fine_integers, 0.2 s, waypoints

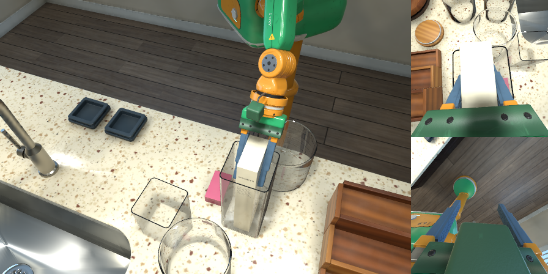R 273 -231 408, 0 0 -100, 0 -100 0, 80. L 315 493 212, 40 41 -82, 71 -70 0, 40. Camera 506 791 788, -20 -59 -79, -92 38 -5
27313,-23135,40814,-31414,-10,-10,8000,31506,49268,21247,-25695,-10805,-8190,3990

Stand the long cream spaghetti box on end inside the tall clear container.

27299,-23210,40799,-31407,-7,-26,8000,31499,49162,20935,-25734,-10821,-8188,2851
